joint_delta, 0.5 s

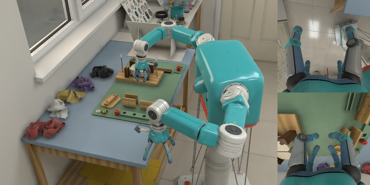R joints 63 72 -54 115 88 -92 33, 423 -309 136, 2 0 -100, 92 39 2, 39, tips 0 -26 123, 26 0 124, 0 26 123, -26 0 123. L joints 67 92 -52 117 -77 93 -18, 384 397 217, 0 0 -100, 51 -86 0, 126, tips 0 73 123, 73 0 123, 0 -73 123, -73 0 123. Torso joints 400. Base. Camera 460 1419 1224, -1 -82 -57, -100 5 -6

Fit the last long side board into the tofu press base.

R550378476524486462637499t500500500i500500500m500500500r500500500 B500500500
